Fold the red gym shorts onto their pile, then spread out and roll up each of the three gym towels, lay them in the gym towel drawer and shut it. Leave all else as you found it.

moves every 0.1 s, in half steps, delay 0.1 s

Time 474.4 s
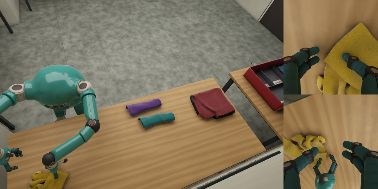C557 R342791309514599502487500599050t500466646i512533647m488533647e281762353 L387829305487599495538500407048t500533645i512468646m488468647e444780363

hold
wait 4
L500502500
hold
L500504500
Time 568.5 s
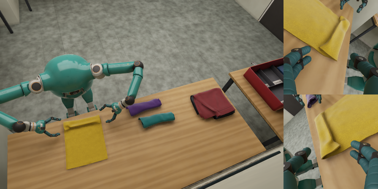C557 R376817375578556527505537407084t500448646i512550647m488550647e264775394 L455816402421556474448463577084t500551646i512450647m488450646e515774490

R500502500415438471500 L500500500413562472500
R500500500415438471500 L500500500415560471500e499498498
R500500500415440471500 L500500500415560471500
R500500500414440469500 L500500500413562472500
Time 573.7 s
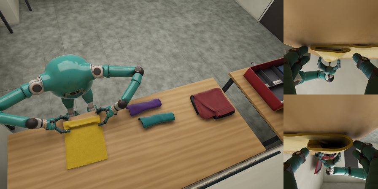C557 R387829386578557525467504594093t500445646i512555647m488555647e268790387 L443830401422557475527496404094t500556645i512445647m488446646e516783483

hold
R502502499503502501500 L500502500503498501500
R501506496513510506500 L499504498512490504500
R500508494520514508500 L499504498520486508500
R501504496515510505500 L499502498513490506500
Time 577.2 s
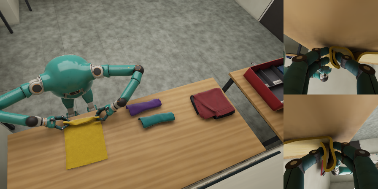C557 R386829389578557525474493596013t500481645i512511646m488511646e266787389 L442830404422557475535507406010t500518645i512490646m488491646e516782486

hold
Lt500501500
hold
Lt500499500i500501500
R500498500504504499500t500508497i500493497m500494498 L501496502503498503500t500491497i500507498m500506498
R500494500510508498500t500518493i500486494m500486495 L501490502505498507500t500481492i500514494m500513494
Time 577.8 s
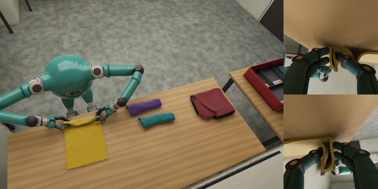C557 R386829389578557525474493596013t500481645i512511646m488511646e266787389 L442830404422557475535507406011t500519645i512490646m488491646e516782486

R498492501512510498500t500527487i500479490m500479490 L501488502506498511500t500474486i500520490m500520490
R498492501512512498500 L499488503508496510500t500476487i500518491m500519491
R498492501519512500500t500523488m500482491 L499492503517492511500t500478488
R500494500527514503500i500483492m500481491 L500494500526488512500
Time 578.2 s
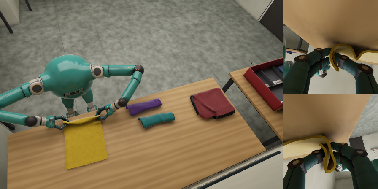C557 R385828389581554524481486597002t500487643i512505644m488507645e265785390 L442828405419554476536513408000t500512643i512496644m488495644e516782487

R501496497531516504500 L502496499529484515500t500478488
R502494499534516505500i500483491 L500494500531484514500
R500494500534516505500i500483491 L500494500531484514500i500517492
R499496498534516505500m500481490 L500494500531484514500
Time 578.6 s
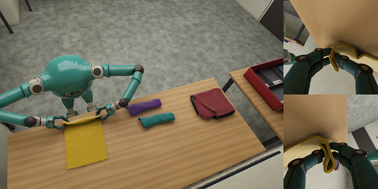C557 R386826389582550526492464593001t500487643i512504644m488507645e265785391 L442827405416550478543536417000t500512643i512496644m488495645e516782487

R499496498534516505500 L502496499530482513500
R499494498534516505500 L502496499530482513500m500518490
R499494498534516505500e499490503 L500494500531484514500
R500496500532516506500t500523487 L500494500531484514500i500516491e499496496
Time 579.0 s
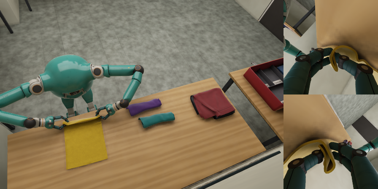C557 R386825389584546528505442581001t500487643i512504644m488507645e265785391 L442825405414546478548558434000t500512643i512497644m488495645e516782487

R500496500532516506500 L500496500528484513500
R500494500534516505500 L502496499528484513500
R499496498533516503500m500481490 L501496502531484514500t500477488
R499494498531516504500 L501494502531482514500
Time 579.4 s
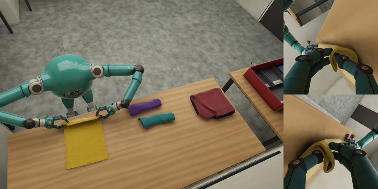C557 R386824389586543529516424563000t500487643i512503644m488506645e265784391 L442824405412542478548575455000t500512643i512497644m488495645e516782487

R498496501532516506500t500523488 L500496500531482514500e501508508
R498494501534516505500 L502496499531484514500m500519490e502520506
R499494498534516505500i500484492e493506505 L502494499531484514500e500520513
R499494498534516505500e495516504 L503492501530484513500e500516511
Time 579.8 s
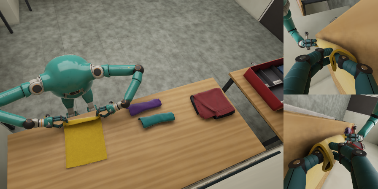C557 R386823388588538529525412540000t500488643i512503644m488506645e264783392 L442823405411538476543588480000t500511643i512497644m488495645e516783488

R500496500534516505500m500481490 L501494502531484514500i500516492e500512513
R499494498532516506500i500483491e494508506 L502494499531482514500
R499496498532514507500 L502496499530484513500
R499498498532512507500e496510501 L502498499531486510500
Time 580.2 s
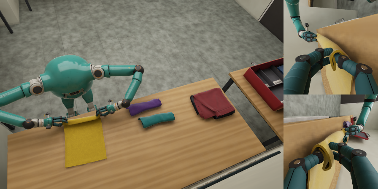C557 R386822388590535527532406514000t500489643i512503644m488505645e263786394 L442822406410534473534594506000t500511643i512498644m488494645e517786490

R499500498531512510500 L502500499531486510500i500516491e500508500
R499500498531512510500e498508501 L504500499531488510500
R501500497531512510500 L504502499531488510500
R499502496531512510500e498510501 L501500497531486510500
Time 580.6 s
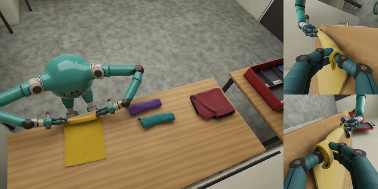C557 R386821388590534527538408488000t500489643i512503644m488505645e262787394 L442821406410534473525592531000t500511643i512498644m488494645e517788491

R499500496531512510500 L502498499531486510500
R499500496531512510500e500508500 L504500499533488509500m500520489
R501500496531512510500 L504500499533488509500
R501500496532512512500e499510498 L504500499531488508500i500516492
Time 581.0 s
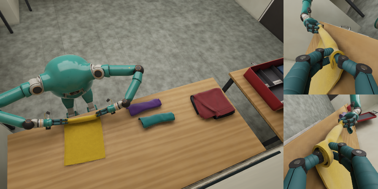C557 R386821387590534527542417463000t500489643i512503644m488505645e262789393 L442821405410534473514583554000t500511643i512498644m488494646e517787491

R499500498532512512500 L504500499531486508500e500500506
R499502498531512510500 L504500499533486509500
R499500498531512510500e498506501 L504500499533488509500t500478487
R499498496531512510500e498508501 L504498499531488508500
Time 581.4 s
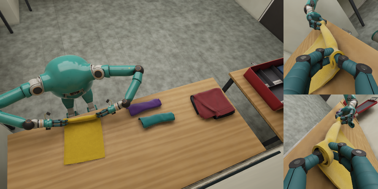C557 R386822387590534528544432441000t500489643i512503644m488505645e263791393 L442822405410534472502568574000t500511643i512499644m488494646e517788491

R499500496531512510500e498510501 L502500499531486510500
R499500496531512510500e502508499 L504500499531486510500
R499500498532512512500e500508500 L504502501533488509500
R499500498532512512500t500522488 L504500501533488509500e500506500
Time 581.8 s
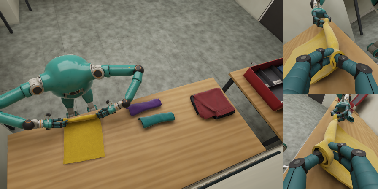C557 R386821386590534528542452423000t500489643i512503644m488505645e262793393 L442821405410533471490548587000t500510643i512499643m488494645e517787491

R499500496531512510500e502504499 L504500499532488507500
R499502496531512510500e502510499 L504500499531488508500
R499502496531512510500m500481490e502508499 L504498499531488510500
R499500496531512510500e502506499 L504500499533486509500
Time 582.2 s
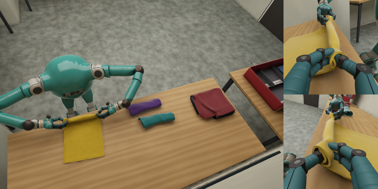C557 R386822386590534528537475411000t500489643i512503644m488505645e263795393 L442821404410534472480525595000t500510643i512499643m488494645e517788491

R499498496531512510500e502508499 L504500499532486507500
R499500498532512512500e500512500 L502500499531488510500
R499500498532512512500 L502500499531488510500
R499500496529512511500e501510502 L504500499531488508500
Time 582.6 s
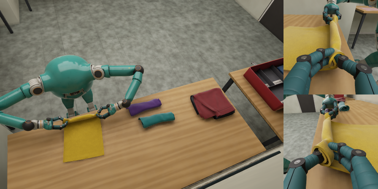C557 R386822386590534528530501404000t500489643i512502644m488505645e263797393 L442821404410534471470500595000t500510643i512500643m488495645e517787490

R499500498522508507500 L503502501521492505500e500506500
L502500499
L503502501503500501500
hold
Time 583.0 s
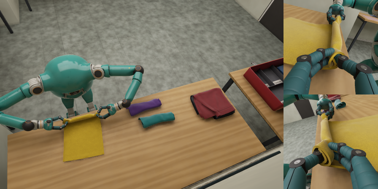C557 R386822385590534528523517404000t500489643i512502644m488505645e263799393 L442821404411534471464484592000t500510643i512500643m488495645e517788490

hold
R499500498510504503500 L502500499513494502500
R501500496520508508500 L503500497526490508500
R501500496522508509500 L503500497531488510500
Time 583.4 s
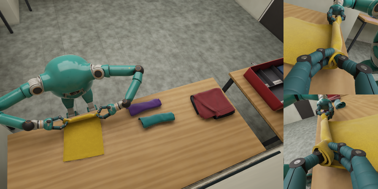C557 R386822385590534528522520405000t500489643i512502644m488505645e263799393 L443821404411534471463480591000t500510643i512500643m488495645e517787491

R501500496524508508500e503500497 L503500497533488509500
R499500496524510508500 L503500497533488509500
R499500498524510508500 L503500497533488509500
R501500497524510508500 L503500497533488509500
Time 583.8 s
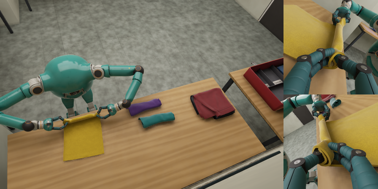C557 R386822385589535528514538409000t500489643i512502644m488505645e263797392 L443821403411535472458456579000t500510643i512500643m488495645e517787490

R501500496524510508500 L501500497532488507500
R499500496524508508500e500500500 L501500497533486509500
R499500496525508510500e503506497 L501500497531486510500
R501502496525510510500 L503502497531488510500
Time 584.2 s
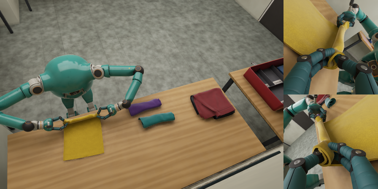C557 R387822384589535528505555417000t500489643i512502644m488505645e263796392 L443821402411536472455435561000t500510643i512500643m488495645e517786489

R501502497524510508500 L503502497533488509500
R501498497522510509500 L503496497533488509500
R501500496524510508500 L501500497533488509500
R501500496524510508500 L501500497531486508500
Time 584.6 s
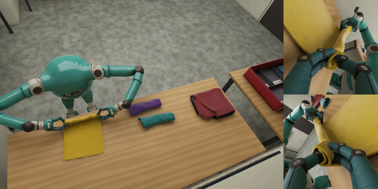C557 R387822384589536528494570428000t500489643i512502644m488505645e264795391 L444821401411536472455419539000t500510643i512500643m488495645e517787488

R499502496525510510500 L501502497531486508500
R499502498523512511500 L501502497531486508500e499490496
R501502497523512511500 L501500497532488507500
R501502497523510511500 L501500497532488506500
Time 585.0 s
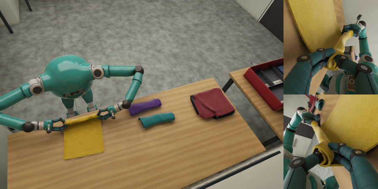C557 R387822383589537528484581443000t500489643i512502644m488505645e264793391 L444821401412537471458410514000t500510643i512500643m488495645e517786488

R501502496523510511500 L501504497532486506500
R499500496523512511500 L501500497531486508500
R499500498522512509500 L501500497531486508500
R500500500522510509500 L502502495531486508500
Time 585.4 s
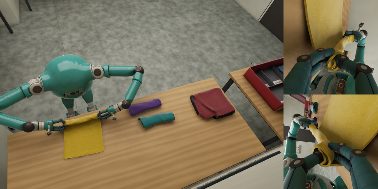C557 R387822382588539527473588460000t500489643i512502644m488505645e265791390 L444821400412539472463408488000t500510643i512500643m488495645e516785487

R501500497523510511500 L502502495531488508500
R501502496525512510500 L501502497532488507500
R501502496525512510500 L501502497532486506500
R501502497523510511500 L501500497532486506500
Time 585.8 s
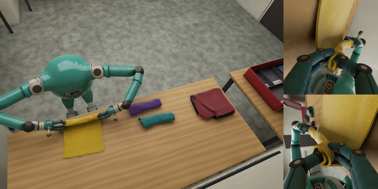C557 R387823382587541527464591478000t500489643i512502644m488505645e266789389 L444822399413541473470412463000t500510643i512500643m488495645e516785486

R501500497523510511500 L501500497532486507500
R501504497524514513500 L502504495532486506500
R501506496525518516500 L502508495531484504500
R501506496525518516500 L501506496532482501500
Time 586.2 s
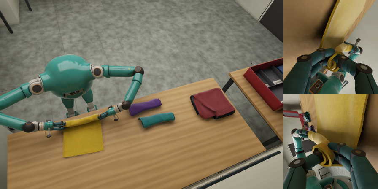C557 R388823381586543527455590498000t500489643i512502644m488505645e266788389 L445823398414543473479422441000t500510643i512500643m488495645e516784484

R501508496525516516500 L501506496532482501500
R501508496527516516500 L502508495533482503500
R502506495527518516500 L502508493533482503500
R503506497525518516500e510486492 L502506493534482500500e500496494
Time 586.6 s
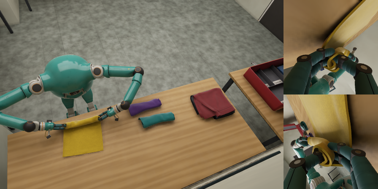C557 R388825380584549525446581522000t500490643i512502644m488505645e268787387 L445824397417549473490439421000t500510643i512500643m488495645e516783483

R503508497525516516500i500484492 L502506495532482501500
R501506496524516515500 L502506495530484502500e498490488
R501506496522514513500 L502506495528486501500
R501506496515512512500 L501504496522488501500e496478489
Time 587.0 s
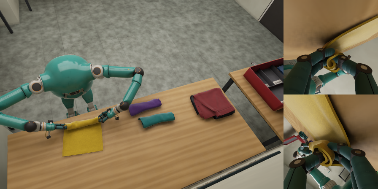C557 R388827379581554524442569543000t500490643i512501644m488505645e270785386 L446826396420554475501460408000t500510643i512500643m488495645e516782480

R501502497506506506500
R500500500
hold
hold
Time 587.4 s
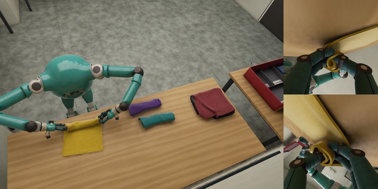C557 R389827379579556524441562551000t500490643i512501644m488505645e270785385 L446827395421556476506469405000t500510643i512500643m488495645e515780479

Rt500520489i500487493m500483491 Lt500480489i500512494m500517491
R498500501t500509495i500499498m500495496 L502502499500502500500t500491496i500499499m500505497
Rt500493501i500515502m500511500 Lt500507501i500484502m500489500
R500502500t500487503i500521503m500517502 L501502497497502499500t500514502i500477503m500483501
R501502502t500485503i500521503m500519502 L501502497497502499500t500516502i500476503m500482501
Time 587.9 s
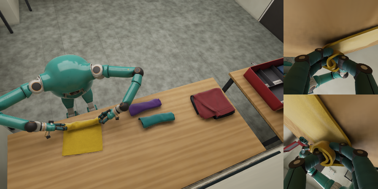C557 R388827379579556524441562551004t500487643i512508645m488509645e270785385 L446827395420556477505468405003t500512643i512493644m488491645e515780478

R499502503t500486502m500517501 L499502498t500512502i500484502m500488501
Rt500493501m500509501 L499502498498502501500t500504501i500494501m500495501
Rt500496500i500508500m500505500 L499502498498504501500t500500501i500500501
R498504501502502499500t500499500i500503500 L499502498t500496499i500503499m500503499
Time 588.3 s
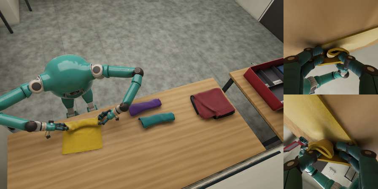C557 R388827379579556523441563551033t500473646i512520646m488526647e270784385 L446828395420556477504467406032t500525645i512475646m488477647e515780478

Rt500506499i500497500m500496499 L501502497499502498500t500489497i500509498m500509498
R499504503500500500500t500513496i500492498m500490497 L502502499t500487496i500511497m500511497
Rt500519493i500488496m500485496 Lt500492498i500507499m500507499
Rt500515495i500490497 Lt500498500i500503500
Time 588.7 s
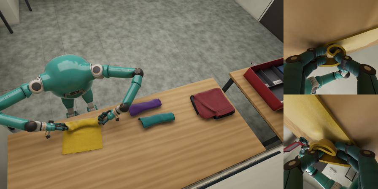C557 R388828379580556523441562552020t500481644i512515645m488521645e270784385 L446828394420556478502466406013t500515643i512484645m488485645e515781477

Rt500505499i500496500m500495500 Li500500501m500500501
Rt500498503i500500502 Lt500502502i500499501
Rt500496503i500501502m500502502 Lt500502502m500499501
Rt500496503 Lt500502502i500499501
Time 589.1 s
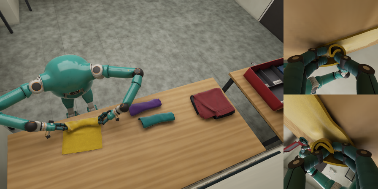C557 R388828379580556523441562551006t500489642i512510644m488513644e270784385 L446828394420556478502466406013t500515644i512484645m488486645e515781477

Ri500501501m500502501
Rt500498501m500501501
Rt500498501i500501501m500501501
Rm500501501
Rt500497501i500503501m500502501 Lt500502500i500499500m500498501
R499500498t500492501i500509501m500507501 L500498500t500506500i500495500m500494501
Rt500488501i500514501m500510501 L503498501t500509500i500492500m500491500
Ri500514500m500510500 L503498501498500501500m500491500
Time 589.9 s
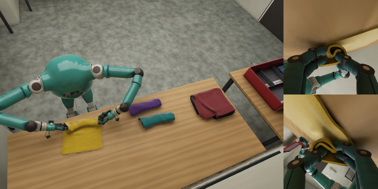C557 R388828379580556523441563551016t500483645i512514646m488517646e270784385 L446828394420556478502466406018t500518645i512482646m488483646e515781477

R497502499t500493500i500513500 L503498501m500494500
Ri500513501 L503498501
R493504498i500513501 L505498502
R489504498t500498500i500513501m500502500 L511498502
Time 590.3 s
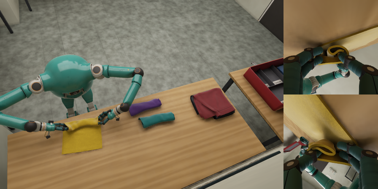C557 R388827379580556523442563552034t500473645i512521645m488526646e270784385 L447827395420556478502466406033t500525645i512476646m488475646e516780478

R484502497i500513501 L514498503
R483502495t500498500m500502500 L514498503
R483504495498500501500i500512502 L514498503
R485504495 L514498503
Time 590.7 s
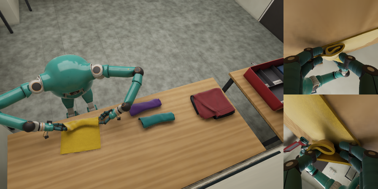C557 R386827378580556523441563552038t500472645i512526645m488527646e268783387 L449827396420556478502466406033t500526645i512475646m488475646e516780479

R490504497500500500500i500510502
Rt500504499i500501500m500497499
Rt500508498i500495499m500494499 L500500500
Rt500511497i500493498m500492498 L500500500
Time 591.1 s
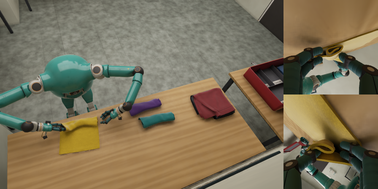C557 R384827378580556523441563552038t500472645i512527646m488527646e267782389 L451827396420556478502466406033t500526645i512475646m488475646e516780481

Rt500507498i500495499m500494499
Rt500503500i500498500m500497500
Rt500499501i500500501
R500500500t500498502i500501502m500501501
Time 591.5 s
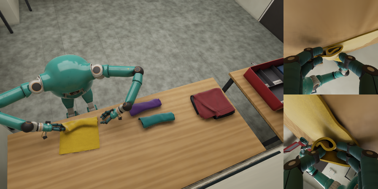C557 R384827378580556523441562552022t500481643i512520645m488520645e267782389 L451827396420556478502466406033t500526645i512475646m488475646e516780481

hold
R500498500i500501501 L502496499
R500494500502502499500 L503494501
R500492500 L503492501
R498492501500502500500t500499500 L503492501
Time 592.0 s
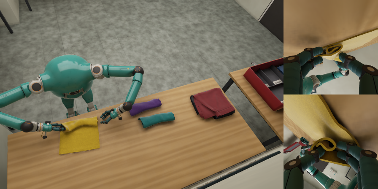C557 R383826378580556522442562552025t500479645i512521646m488521646e267781389 L452826396420556478502466406033t500526645i512475646m488475646e516780481

R491494499 L505490502497502499500
R483496495 L506488504496504499500
R479498495i500501500 L503486503493506498500
R478498493m500500501 L503486503493506498500
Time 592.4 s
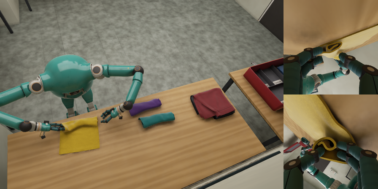C557 R381825377580556522442562553025t500478645i512521646m488521646e266780391 L452823397420556478500463407033t500526645i512475646m488475646e516779482

R478498493t500500501 L504486505493504498500
R478496493 L504488505493504498500
R479496495 L504486505493506498500
R481498494 L503488503493506498500
